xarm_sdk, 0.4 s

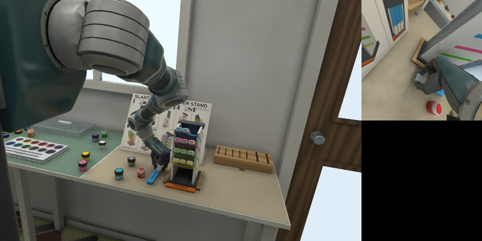R 563 -103 19, -7 0 -100, -4 -100 0, 10, tips 15 29 124, 15 63 125, 7 44 66, -9 40 58, -21 40 53. Base. Camera -306 -369 542, 93 20 -32, 24 -97 8
arm.set_servo_cartesian([562.6, -102.6, 19.0, 179.9, 3.8, -2.4])
arm.set_gripper_position(86)
arm.move_thumb(15.3, 28.9, 124.1)
arm.move_index(15.5, 63.1, 125.5)
arm.move_middle(6.7, 44.2, 65.8)
arm.move_ring(-9.4, 40.1, 58.4)
arm.move_little(-21.2, 40.2, 53.0)
base.move(0.0, 0.0, 0.0)

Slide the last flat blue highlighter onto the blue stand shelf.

arm.set_servo_cartesian([560.5, -98.4, 81.1, 180.6, 3.0, 1.1])
arm.set_gripper_position(0)
arm.move_thumb(17.3, 49.5, 117.2)
arm.move_index(19.2, 42.0, 117.4)
arm.move_middle(6.7, 45.2, 62.8)
arm.move_ring(-10.4, 41.7, 56.5)
arm.move_little(-21.1, 41.1, 51.5)
base.move(0.1, 0.1, 0.0)
